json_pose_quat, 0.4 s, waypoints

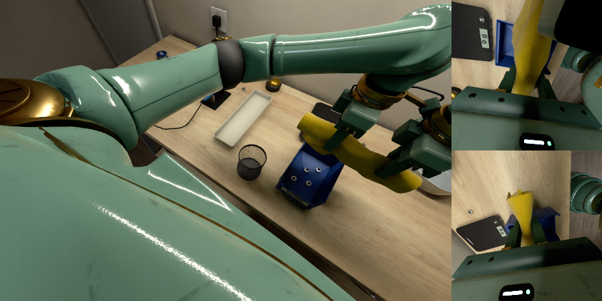R 434 -136 197, -5 0 -100, -100 0 5, 22. L 435 -20 199, -9 0 -100, -100 0 9, 41. Base. Head 38 60. Camera 98 41 543, 39 31 -87, 61 -79 0
{"right": {"position": [0.434, -0.136, 0.197], "rotation": [0.019, 0.706, -0.708, -0.017], "gripper": 0.022}, "left": {"position": [0.435, -0.020, 0.199], "rotation": [0.031, 0.707, -0.706, -0.030], "gripper": 0.041}, "base": [0.000, 0.000, 0.000], "head": [0.662, 1.048]}

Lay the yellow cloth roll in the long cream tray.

{"right": {"gripper": 0.018}, "left": {"position": [0.435, -0.020, 0.200], "rotation": [0.031, 0.707, -0.706, -0.029], "gripper": 0.038}, "base": [0.000, 0.007, -0.001]}
